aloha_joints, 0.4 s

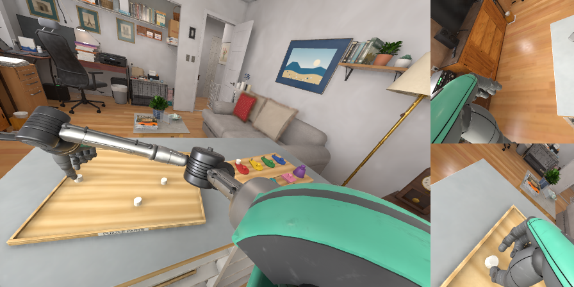R joints 82 30 -62 89 33 -95 72, 663 -146 48, 0 0 -100, 89 -46 0, 15, tips 15 26 124, 15 68 125, 6 44 74, -10 40 66, -21 39 60. L joints 126 55 -53 109 89 -116 51, 447 220 385, 0 0 -100, -100 0 0, 96, tips 15 12 123, 21 -106 124, 4 -106 125, -13 -107 122, -28 -104 102. Torso joints 150. Base. Head -55 20. Camera 179 -76 414, 43 -77 -47, -79 -57 21
[2.206, 0.955, -0.926, 1.898, 1.552, -2.018, 0.888, 1.00, 0.015, 0.012, 0.123, 0.021, -0.106, 0.124, 0.004, -0.106, 0.125, -0.013, -0.107, 0.122, -0.028, -0.104, 0.102, 1.439, 0.523, -1.080, 1.554, 0.576, -1.666, 1.261, 0.15, 0.015, 0.026, 0.124, 0.015, 0.068, 0.125, 0.006, 0.044, 0.074, -0.010, 0.040, 0.066, -0.021, 0.039, 0.060, 0.150, 0.000, 0.000, 0.000, -0.964, 0.354]

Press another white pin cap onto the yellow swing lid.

[2.206, 0.955, -0.927, 1.898, 1.552, -2.018, 0.888, 1.00, 0.015, 0.012, 0.123, 0.021, -0.106, 0.124, 0.004, -0.106, 0.125, -0.013, -0.107, 0.122, -0.028, -0.104, 0.102, 1.405, 0.530, -1.091, 1.547, 0.554, -1.627, 1.272, 0.15, 0.014, 0.026, 0.124, 0.015, 0.067, 0.125, 0.006, 0.044, 0.074, -0.010, 0.040, 0.065, -0.021, 0.039, 0.060, 0.150, 0.000, 0.000, 0.000, -0.963, 0.354]
